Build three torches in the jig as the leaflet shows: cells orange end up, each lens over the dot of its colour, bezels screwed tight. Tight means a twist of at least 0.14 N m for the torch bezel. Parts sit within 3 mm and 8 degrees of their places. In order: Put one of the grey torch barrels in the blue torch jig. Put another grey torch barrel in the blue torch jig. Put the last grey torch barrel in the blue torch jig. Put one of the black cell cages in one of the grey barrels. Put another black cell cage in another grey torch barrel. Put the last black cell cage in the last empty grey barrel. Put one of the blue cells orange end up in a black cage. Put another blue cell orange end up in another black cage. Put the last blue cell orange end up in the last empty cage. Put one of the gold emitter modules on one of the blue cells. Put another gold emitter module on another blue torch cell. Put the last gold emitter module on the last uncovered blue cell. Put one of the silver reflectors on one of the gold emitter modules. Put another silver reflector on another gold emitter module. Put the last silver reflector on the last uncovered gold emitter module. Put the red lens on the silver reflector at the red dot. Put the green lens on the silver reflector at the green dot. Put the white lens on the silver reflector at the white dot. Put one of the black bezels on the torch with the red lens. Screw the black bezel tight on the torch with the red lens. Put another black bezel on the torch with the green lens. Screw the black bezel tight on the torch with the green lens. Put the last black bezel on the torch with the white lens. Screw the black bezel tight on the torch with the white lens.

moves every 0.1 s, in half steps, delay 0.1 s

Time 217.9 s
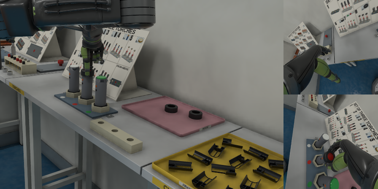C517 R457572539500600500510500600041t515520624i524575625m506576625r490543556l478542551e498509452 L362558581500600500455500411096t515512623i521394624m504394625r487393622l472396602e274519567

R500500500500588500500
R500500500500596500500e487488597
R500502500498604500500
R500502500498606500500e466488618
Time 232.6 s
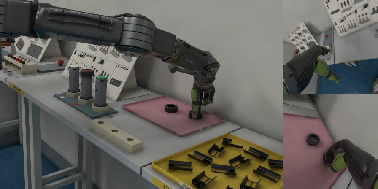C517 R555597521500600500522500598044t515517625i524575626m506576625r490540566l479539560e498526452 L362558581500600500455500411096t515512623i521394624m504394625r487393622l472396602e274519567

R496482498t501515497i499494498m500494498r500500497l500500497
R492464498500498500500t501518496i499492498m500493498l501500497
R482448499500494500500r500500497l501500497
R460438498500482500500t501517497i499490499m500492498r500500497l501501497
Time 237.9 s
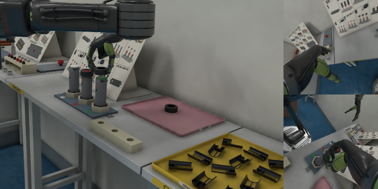C517 R471564522501600500408501538041t515519624i524575626m506575625r490543556l478542551e497514442 L362558581500600500455500411096t515512623i521394624m504394625r487393622l472396602e274519567

R502508498
R502510498498500502500
R504510496
R502506498
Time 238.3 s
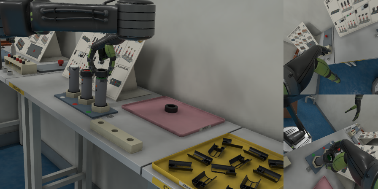C517 R472566522499600499408500538041t515519624i524575626m506575625r490543556l478542551e497515442 L362558581500600500455500411096t515512623i521394624m504394625r487393622l472396602e274519567

R500504500
R498504500
R496504500
R496508498
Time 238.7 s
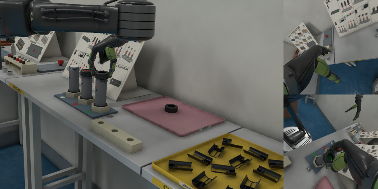C517 R472568522499600499408500538041t515519624i524575626m506575625r490543556l478542551e497515443 L362558581500600500455500411096t515512623i521394624m504394625r487393622l472396602e274519567

R498512498
hold
hold
hold
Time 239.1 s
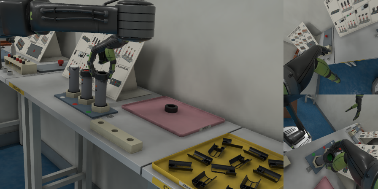C517 R472569522499600499408499538041t515519624i524574625m506574624r490543556l478542551e497516443 L362558581500600500455501411096t515512623i521394624m504394625r487393622l472396602e274519567

R500496498
R498486498
R498476498
R498474498
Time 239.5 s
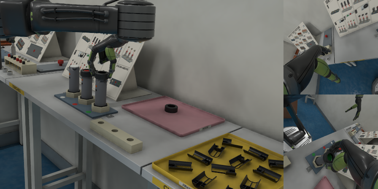C517 R472566522499600499408500538041t515519624i524575625m506575625r490543556l478542551e497515443 L362558581500600500455500411096t515512623i521394624m504394625r487393622l472396602e274519567

R498482498
hold
hold
hold
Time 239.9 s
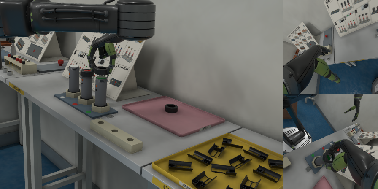C517 R472564522499600499408500538041t515519624i524575625m506575625r490543556l478542551e497515443 L362558581500600500455500411096t515512623i521394624m504394625r487393622l472396602e274519567

R498504498
R496510498500500498500
R496512496
R498510496500500498500
R498508498
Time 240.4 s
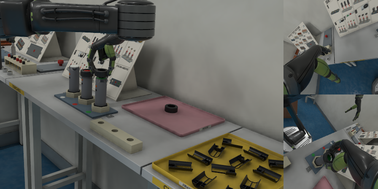C517 R471567522500600499408501538041t515519624i524575625m506575625r490543556l478542551e497515443 L362558581500600500455500411096t515512623i521394624m504394625r487393622l472396602e274519567

R498506500
R498504500
R498504500
R498508498t500517496m500493499
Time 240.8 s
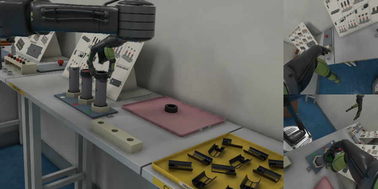C517 R471568522501600499408501538041t515519624i524575625m506575625r490543556l478542551e497516443 L362558581500600500455500411096t515512623i521394624m504394625r487393622l472396602e274519567

R498510498
R498506498
hold
hold
